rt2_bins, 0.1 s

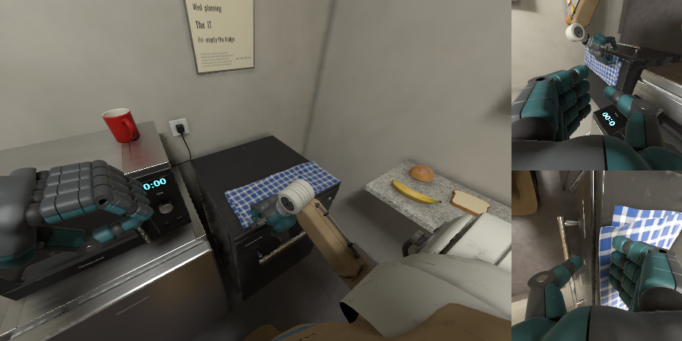R 410 -305 11, 39 0 -92, 92 0 39, 54, tips 0 -42 180, 43 38 183, 14 38 183, -14 38 183, -43 38 183. L 391 49 340, 8 -85 -52, -10 51 -86, 26, tips 0 27 180, 43 -24 183, 14 -24 183, -14 -24 183, -43 -24 183. Head -31 39. Camera 93 -45 604, 66 -41 -63, -52 -85 0

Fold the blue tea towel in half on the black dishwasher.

0 129 130 128 128 128 128 166 128 128 128 128 128 128 128 128 128 128 128 128 128 128 128 128 128 128 128 128 128 212 128 128 128 128 128 128 128 128 128 128 128 128 128 128 128 128 128
